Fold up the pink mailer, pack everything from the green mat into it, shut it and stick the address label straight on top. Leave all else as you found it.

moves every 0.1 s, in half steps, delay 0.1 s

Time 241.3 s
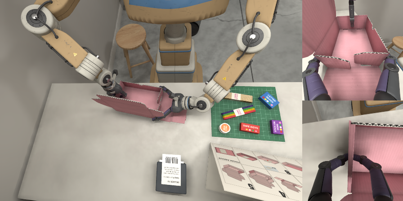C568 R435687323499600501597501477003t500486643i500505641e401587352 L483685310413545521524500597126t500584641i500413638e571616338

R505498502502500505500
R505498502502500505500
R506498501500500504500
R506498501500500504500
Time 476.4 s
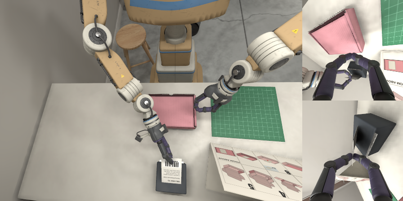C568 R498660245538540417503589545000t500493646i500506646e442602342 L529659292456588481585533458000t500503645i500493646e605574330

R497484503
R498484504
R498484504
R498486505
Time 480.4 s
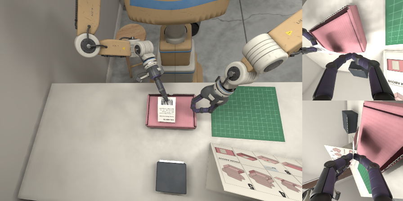C568 R496660306535535413503592538000t500494645i500506646e421620355 L525659291456588481585533458000t500503645i500493646e602574329

R500506500 L469500497
R500506500e489510510 L469500497
R500506500 L469500497
R500508500e492508509 L468502499
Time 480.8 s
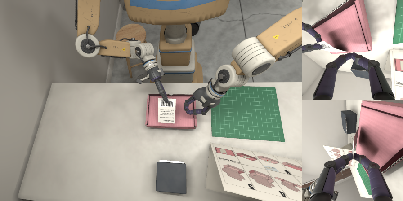C568 R496662305535535413503592538000t500494645i500506646e419622357 L519660290456588481585533458000t500503645i500493646e596575328

R499506502 L466502498
R500506504 L467504496500498500500
R501504507 L467504496
R502504510 L466506498
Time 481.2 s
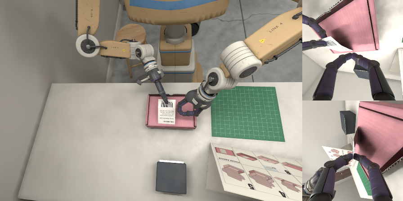C568 R496664305535535413503592538000t500494645i500506646e419624358 L512661289456588481585533459000t500503645i500493646e589577326

R500506511 L466506498500500500500
R500506509 L468508499
R500506509e496508509 L470512500
R500506509 L471514501
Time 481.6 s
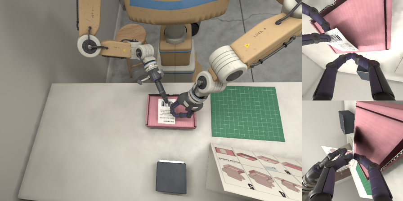C568 R496665307536535413503592538000t500494645i500506646e419625359 L505663288457588482585533459000t500503645i500493646e581579326

R500508509e494514515 L473516501
R503508508 L472518503
R502506505 L476514505
R500504504 L479512504
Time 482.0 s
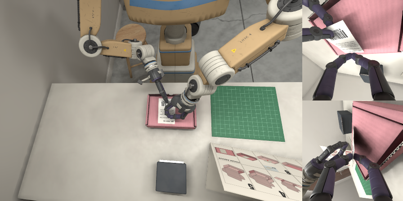C568 R496668308535535413503592538000t500494645i500506646e419628362 L499667288457588482585533459000t500503645i500493646e575582327

R500502504 L480510502
R500500504 L486506503
hold
L501498503
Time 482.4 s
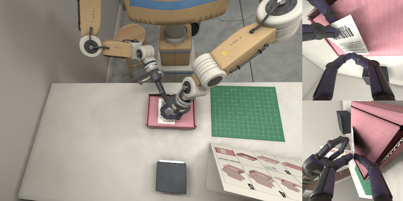C568 R496668308536535413503592538000t500494645i500506646e419629363 L495669288457588482585533459000t500503645i500493646e570585327

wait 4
R504498502 L504498502
hold
hold
hold
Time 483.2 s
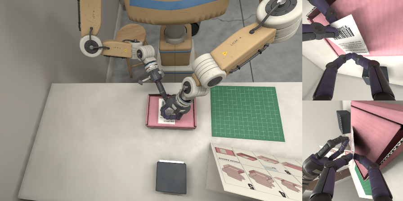C568 R496669308536535413503592538000t500494645i500506646e420629363 L495670288457588482585533459000t500503645i500493646e570585327

hold
R502496505500498500500 L500502504
L498506504
R501496507 L499506502
L499506502
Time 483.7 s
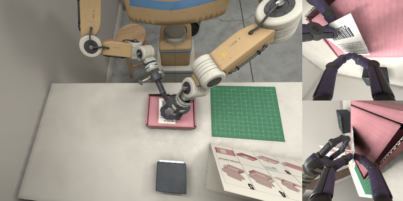C568 R496669308536535414503592539000t500494645i500506646e419629363 L495671288457588482585533459000t500503645i500493646e570585327

R501496507 L499506502
L499504502
R502496505 L501504503
L501504503
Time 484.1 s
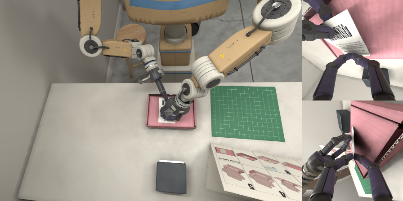C568 R496668309536535414503592539000t500494645i500506646e419629363 L495672288457588482585533459000t500503645i500493646e569587328

L502504501
L502504501
L502504501
L502504501
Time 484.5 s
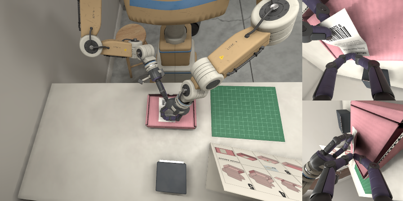C568 R496668309536535414503592539000t500494645i500507646e419629363 L495674288456588482585533459000t500502645i500493646e568588328

Rt500506497i500490495 L501496503
Rt500507497i500489495
hold
hold
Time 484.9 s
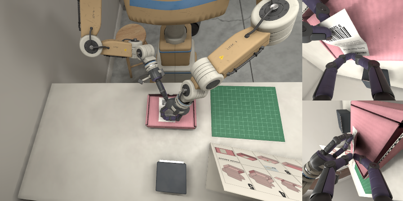C568 R496668309536535414503592538000t500494645i500506646e419629363 L495674288457588482585533459000t500502644i500493646e568588328

hold
hold
Rt500505498i500493497 L501498503
Rt500501499i500498499
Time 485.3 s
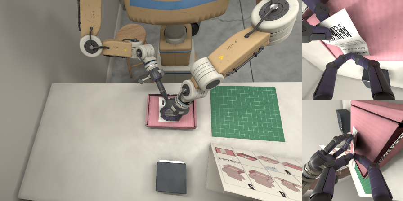C568 R496668309536535414503592538000t500494645i500506646e419629363 L495674288457588482585533459000t500502644i500493646e568588328

R499496502t500498500i500502500 L501500503
R498494504t500496500i500504500
R499494506t500493500i500507500 L503500503
R498494510t500493500i500508500
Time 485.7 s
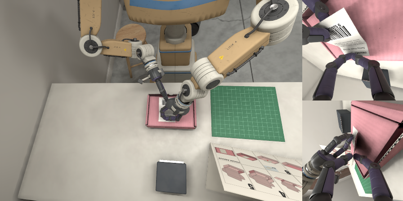C568 R496668309536535414503592538002t500491645i500510646e419629363 L495674288456588482585533459000t500502644i500493646e568588328

R497494512i500506500
R496494514t500498501i500503500e493508512 Lt500472481
R496492518i500501499
R495490522i500499499e489514519
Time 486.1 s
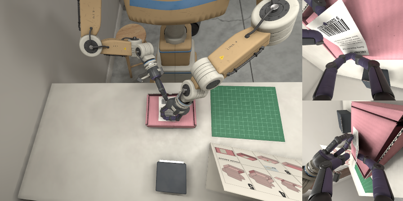C568 R495667311536535414503592539017t500485646i500519647e418630364 L495674288456588482585534459000t500502644i500493646e569588328

R492488523i500498499
R491488525i500497499e488512523
R491486525i500496499
R490486522i500495499e488512523
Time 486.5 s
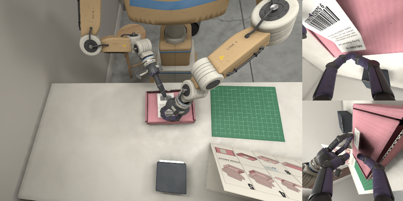C568 R494665315536535414503592539017t500485646i500518647e417632368 L495674288456588482585534459000t500502644i500493646e569588328

R494490515i500496499
hold
hold
hold
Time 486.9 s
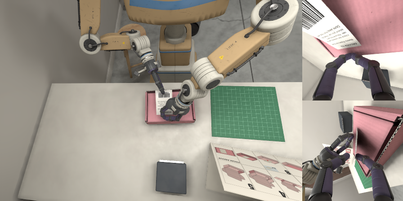C568 R492664317536535414503592539012t500485646i500514646e415634371 L495674288456588482585533459000t500502644i500493646e568588328

hold
Rt500506500i500501501 L501494503t500474482i500540470
R504496502i500502501e497504507 L501490503t500477485i500537475
Rt500506500 L501484503t500479487i500534478
R503494503t500506500e496506514 L502482505t500480488i500531480
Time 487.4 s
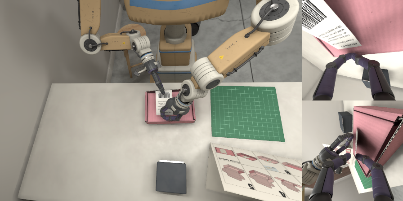C568 R493664317536535414503592539009t500489646i500515646e415635372 L495673288457588482585533459000t500503645i500493646e568588328

Rt500502499i500496499 L501480507t500482490i500530482
Rt500506496i500488495 L501482507i500529483
R499498502t500510493i500480491 L500488504t500483491i500528484
Rt500513492i500479489 Li500527484
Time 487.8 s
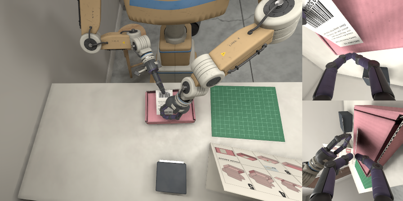C568 R493664317536535414503592538000t500495645i500511645e415636374 L495670289457588481585533459000t500503645i500493646e570585327

Rt500512494i500481491 Lt500483491i500527485
Rt500512494 Li500526485
L503496503t500484491
R504494502t500512494 L503492508
R504492500i500482491 L502488510
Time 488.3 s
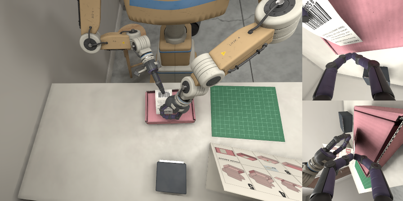C568 R492664317536535414503592538000t500496644i500508644e414636374 L495670289457588482585533459000t500503645i500493646e569585327

R503486497i500481491 L503488514
R502484495500498500500t500512494 L501490518
R504488491 L501492518
R506494487500498500500 L501494518i500525486
